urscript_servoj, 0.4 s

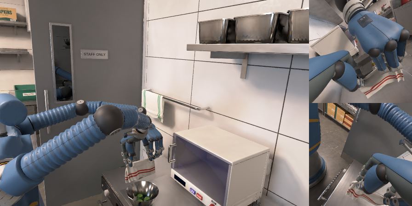R joints 131 24 45 91 -21 -50 -63, 637 -84 192, 0 -10 -100, -2 99 -10, 0, tips 26 63 198, 37 85 200, 7 81 200, -22 81 194. L joints 104 9 71 49 -27 -60 -65, 795 -84 192, 1 -17 -98, -2 98 -17, 0, tips 26 -60 198, 36 -84 201, 8 -80 198, -22 -81 194. Torso joints 89. Camera 90 -1157 859, 54 81 -23, 84 -54 4
servoj([2.2843, 0.4217, 0.7777, 1.5866, -0.3719, -0.8733, -1.0952]) # right
rq_move(255) # right
set_thumb([0.026, 0.063, 0.198]) # right
set_index([0.037, 0.085, 0.200]) # right
set_middle([0.007, 0.081, 0.200]) # right
set_ring([-0.022, 0.081, 0.194]) # right
servoj([1.8168, 0.1598, 1.2312, 0.8558, -0.4725, -1.0488, -1.1324]) # left
rq_move(255) # left
set_thumb([0.026, -0.060, 0.198]) # left
set_index([0.036, -0.084, 0.201]) # left
set_middle([0.008, -0.080, 0.198]) # left
set_ring([-0.022, -0.081, 0.194]) # left
set_torso([0.089])

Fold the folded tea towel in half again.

servoj([2.2598, 0.3726, 0.7635, 1.5901, -0.3844, -0.8259, -1.0771]) # right
set_thumb([0.030, 0.093, 0.186]) # right
set_index([0.036, 0.067, 0.192]) # right
set_middle([0.008, 0.072, 0.195]) # right
servoj([1.7753, 0.2052, 1.2414, 0.8915, -0.4629, -1.0231, -1.1867]) # left
set_thumb([0.030, -0.092, 0.186]) # left
set_index([0.035, -0.062, 0.192]) # left
set_middle([0.008, -0.075, 0.196]) # left
